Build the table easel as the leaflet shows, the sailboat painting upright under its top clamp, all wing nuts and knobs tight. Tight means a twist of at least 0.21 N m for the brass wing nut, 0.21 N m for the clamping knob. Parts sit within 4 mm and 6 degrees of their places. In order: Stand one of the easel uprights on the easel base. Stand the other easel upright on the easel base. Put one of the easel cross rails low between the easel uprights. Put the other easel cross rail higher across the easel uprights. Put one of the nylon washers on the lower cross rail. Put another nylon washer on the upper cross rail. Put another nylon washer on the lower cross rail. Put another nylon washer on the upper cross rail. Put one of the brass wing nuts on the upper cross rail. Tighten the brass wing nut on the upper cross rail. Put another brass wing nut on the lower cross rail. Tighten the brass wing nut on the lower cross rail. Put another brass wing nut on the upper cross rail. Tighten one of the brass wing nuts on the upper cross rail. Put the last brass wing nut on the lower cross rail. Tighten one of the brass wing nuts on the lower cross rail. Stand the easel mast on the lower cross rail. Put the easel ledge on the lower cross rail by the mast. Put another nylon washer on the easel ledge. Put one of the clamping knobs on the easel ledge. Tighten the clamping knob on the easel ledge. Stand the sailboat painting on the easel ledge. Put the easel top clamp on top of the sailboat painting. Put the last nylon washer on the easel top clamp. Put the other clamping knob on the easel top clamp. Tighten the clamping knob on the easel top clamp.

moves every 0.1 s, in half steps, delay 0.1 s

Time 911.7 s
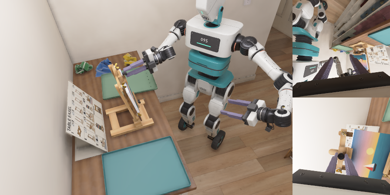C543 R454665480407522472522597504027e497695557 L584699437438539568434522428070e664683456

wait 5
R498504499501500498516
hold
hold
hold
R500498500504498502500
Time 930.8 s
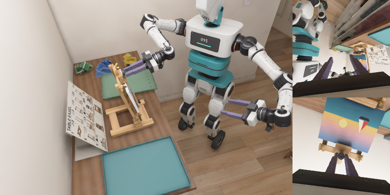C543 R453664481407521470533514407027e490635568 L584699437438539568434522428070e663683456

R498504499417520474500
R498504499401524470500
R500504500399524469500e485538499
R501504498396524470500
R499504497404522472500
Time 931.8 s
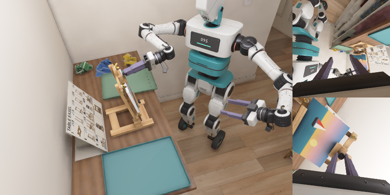C543 R453665481407521471496414449027e484649568 L584699437438539568434522428070e663683456

hold
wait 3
R499502497457510487500
R500502496416518475500e494536495
R499502497401522470500
R499502497398522471500
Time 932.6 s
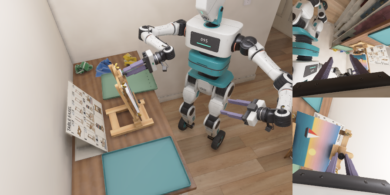C543 R453665481406521471482402487027e484653567 L584699437438539568434522428070e663683456

R499502497398524471500
R501502498404522472500e501540494
R501502498440512481500 Le500500500
R501502498479504494500e500508500
Le502494501
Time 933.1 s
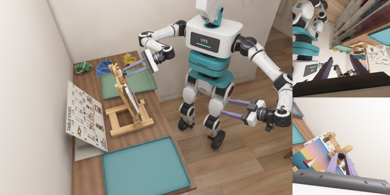C543 R453666481406521472466427559027e483663566 L583699437438539568434522428070e663684456

hold
hold
hold
hold
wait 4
R501502498460510486500
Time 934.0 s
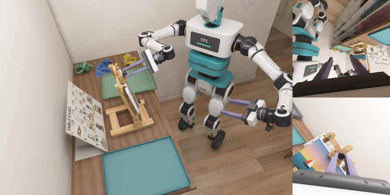C543 R453666481406521472466427559027e483663566 L584699437438539568434522428070e664683456

R501502498417518474500
R501502498400522472500
R501502498398524471500
R498502499399524469500
R498502499406522473500
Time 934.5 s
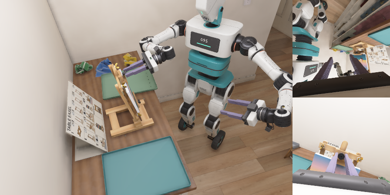C543 R453666481406521472470489595027e485674564 L584699437438539568434522428070e664683456

R500502500441514484500e507524495
R500502500479504494500
hold
hold
hold
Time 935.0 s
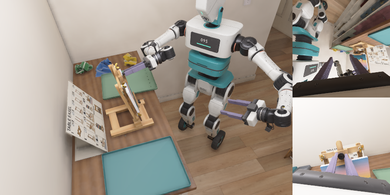C543 R453666480406522472481536591027e486680562 L584699437438539568434522428070e664683456

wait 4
R500502500457510487500
R500502500416520475500
R500502500401522470500
R498502499399522469500e526544488
R497502501398524471500
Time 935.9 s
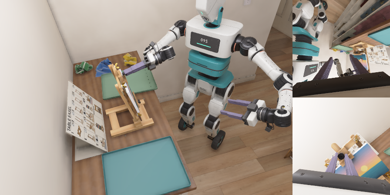C543 R453665480407522472503583556027e490687560 L584699437438539568434522428070e664683456

R499502502406522473500
R499502502442514482500e518524491
R499504502479506494500
hold
hold
